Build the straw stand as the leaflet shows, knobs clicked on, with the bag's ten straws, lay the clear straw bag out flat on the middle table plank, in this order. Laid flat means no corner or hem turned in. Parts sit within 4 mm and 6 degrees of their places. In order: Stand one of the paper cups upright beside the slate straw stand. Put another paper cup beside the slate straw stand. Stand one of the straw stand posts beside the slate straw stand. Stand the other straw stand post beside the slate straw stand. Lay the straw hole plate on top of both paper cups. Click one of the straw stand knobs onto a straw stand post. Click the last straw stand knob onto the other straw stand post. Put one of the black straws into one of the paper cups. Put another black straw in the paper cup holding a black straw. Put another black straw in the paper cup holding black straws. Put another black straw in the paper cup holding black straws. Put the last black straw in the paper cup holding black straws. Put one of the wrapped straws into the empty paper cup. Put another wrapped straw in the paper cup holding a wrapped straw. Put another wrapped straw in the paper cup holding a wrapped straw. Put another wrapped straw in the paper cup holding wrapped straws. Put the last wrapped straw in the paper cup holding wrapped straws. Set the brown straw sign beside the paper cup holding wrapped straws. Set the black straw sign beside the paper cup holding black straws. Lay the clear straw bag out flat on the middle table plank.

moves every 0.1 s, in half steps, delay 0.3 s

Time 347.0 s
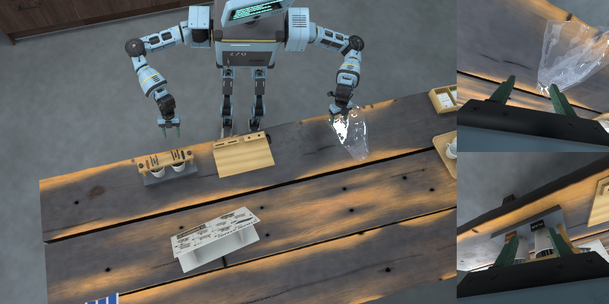C566 R421954481502589455600499502061e382882569 L650954499510596473593501536070e666907588

R501410546510520500500 L530526515503494500500
R501414546509520499500 L517514507
R501428539507518500500 L510506503
R501446529506512501500 L504504502
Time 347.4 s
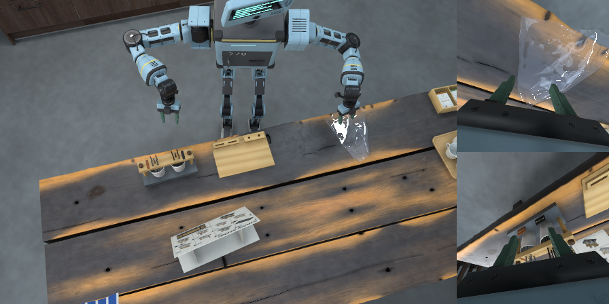C566 R421934492495592460599499486061e380878577 L664966506511596476590501543070e664912596

R502466516506508501500 L501502502
R501482509
R501490504502502499500
R500494503
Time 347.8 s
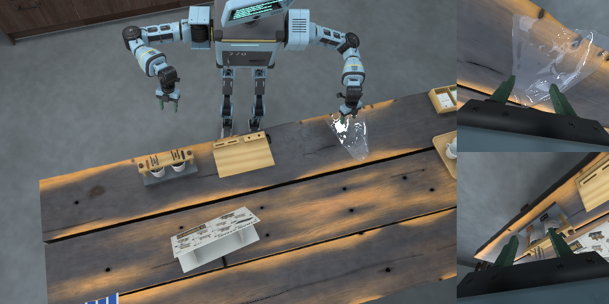C566 R421920499491593465597500475061e379876580 L666968507511597477590501544070e663913597

hold
hold
L495516503500498500480
L489534508
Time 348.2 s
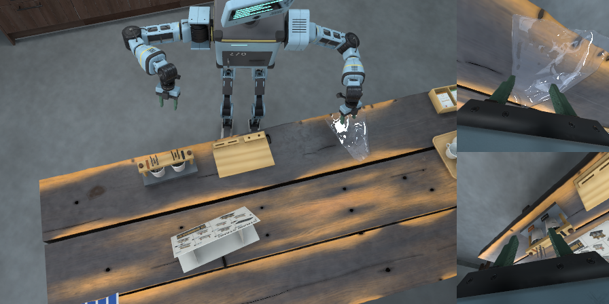C566 R422916501491594467596500472061e379875579 L666968507511597477590500544070e663913597

L485558513
L485572513
L491566509
L497548502
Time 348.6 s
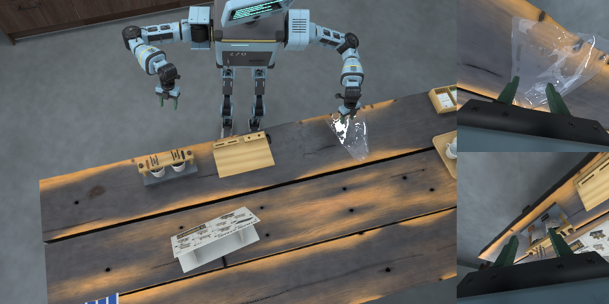C566 R422916501491594467596500472061e379875579 L665972508511597477589500545050e663914598

L500536500
L500530500
L500524500
L500518500
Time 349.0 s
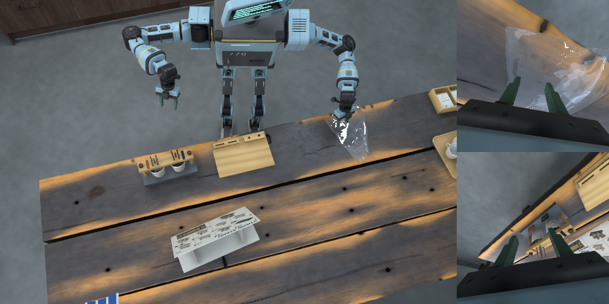C566 R422916501491594467596500472061e379875579 L663985510511597477589500545050e660919599

L500510500
hold
hold
L492504513500502500500
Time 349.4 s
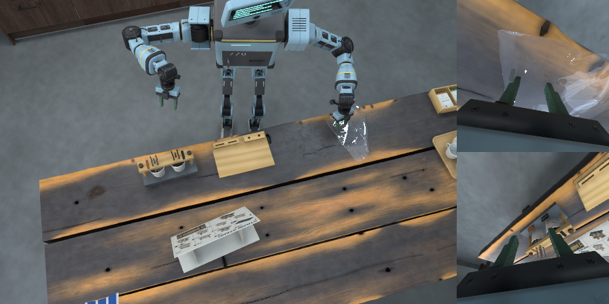C566 R422916501491594467596500472061e379875579 L663990510511597477589500545050e658922598

R500500500 L484504526500506500500
L476504539500508500500
L474504543500508500500
L473504541503508500500
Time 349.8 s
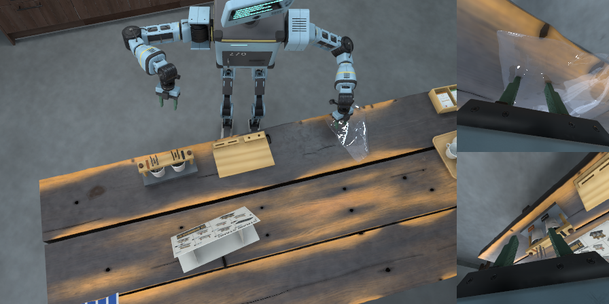C566 R422916501491594467596500472061e379875579 L662990510511597477590500544050e658922599

L475504537503506500500
L481504531500504500500
L488504521500504500500
L494504512
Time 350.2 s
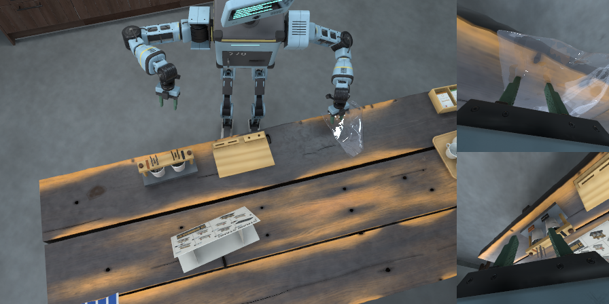C566 R422916501491594467596500472061e379875579 L657990519510597476592500538050e658920607

hold
hold
L500504503
hold
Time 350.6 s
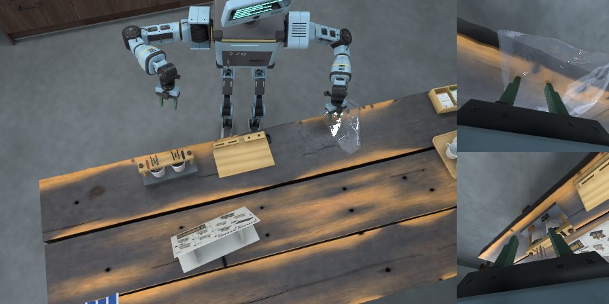C566 R422916501491594467596500472061e379875579 L654990523510596475593500537050e657920611

hold
L500486503
L499470506
L501462509500502497500
L502466513501506494500
L503472515501514487500
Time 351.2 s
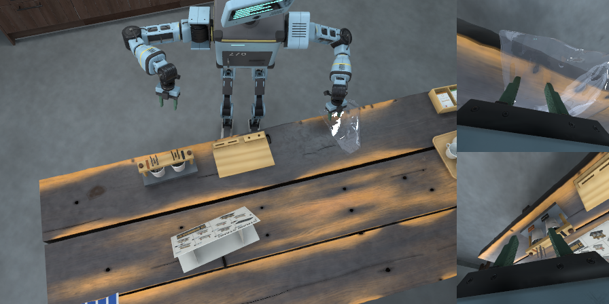C566 R422916501491594467596500472061e379875579 L654988523509597476593500537050e657919611

L504478517500522480500
L504482519501524474500
L505484521500524473500e506474515
L506486525500526473500e504472522
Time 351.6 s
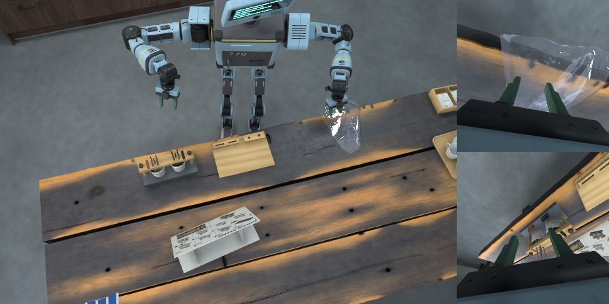C566 R422916501491594467596500472061e379875579 L655981526514596475595493530050e658915614

L507488527503526473500e499480523
L506488525501526474500e495484528
L504490526501526474500e495482528
L504490526501526474500
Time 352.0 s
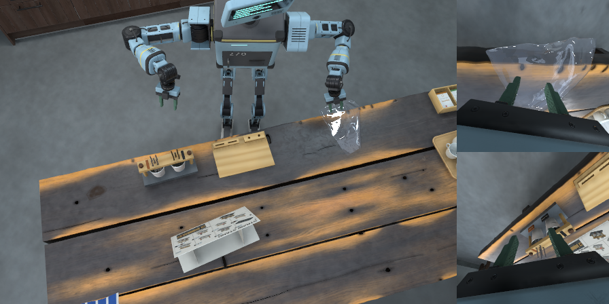C566 R422916501491594467596500472061e379875579 L656978531526592472596477514050e659910619

L504490526500526473500
L504494526500526473500
L503496528501526474500
L504498526501524474500
